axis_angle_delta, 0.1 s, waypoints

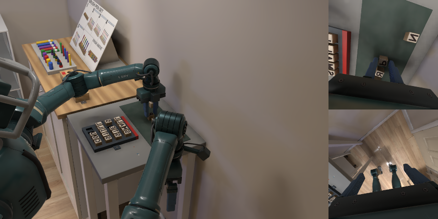R 478 -64 169, 0 0 -100, 0 -100 0, 110. L 498 481 34, 0 0 -100, 92 39 0, 31. Base. Camera 359 -667 837, 14 82 -56, 99 -14 3

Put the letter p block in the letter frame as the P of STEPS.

right position: 0.0 0.0 0.0
left position: 0.0 0.0 -0.6
base: 0.1 0.0 0.0
